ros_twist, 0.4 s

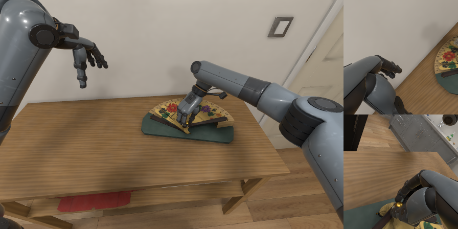R 588 6 88, 3 0 -100, -68 73 -2, 10, tips 21 36 124, 25 63 124, 6 62 125, -13 40 67. L 516 319 346, 0 0 -100, -100 0 0, 96, tips 17 13 122, 29 -106 123, 6 -107 125, -18 -107 121. Base. Head 8 45. Camera 130 12 591, 70 10 -71, 14 -99 0

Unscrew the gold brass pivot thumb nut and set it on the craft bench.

right_twist: {linear: {x: -0.001, y: 0.002, z: 0.008}, angular: {x: 0.00, y: 0.00, z: 0.00}}
right_gripper: {position: 0.000}
right_thumb: {thumb_x: 0.000, thumb_y: 0.000, thumb_z: 0.000}
right_index: {index_x: 0.000, index_y: 0.000, index_z: 0.000}
right_middle: {middle_x: 0.000, middle_y: 0.000, middle_z: 0.000}
right_ring: {ring_x: 0.000, ring_y: 0.000, ring_z: 0.000}
left_twist: {linear: {x: 0.000, y: 0.000, z: 0.000}, angular: {x: 0.00, y: 0.00, z: 0.00}}
left_gripper: {position: 0.096}
left_thumb: {thumb_x: 0.000, thumb_y: 0.000, thumb_z: 0.000}
left_index: {index_x: 0.000, index_y: 0.000, index_z: 0.000}
left_middle: {middle_x: 0.000, middle_y: 0.000, middle_z: 0.000}
left_ring: {ring_x: 0.000, ring_y: 0.000, ring_z: 0.000}
cmd_vel: {linear: {x: 0.000, y: 0.000}, angular: {z: 0.000}}
head: {pan: 0.00, tilt: 0.00}
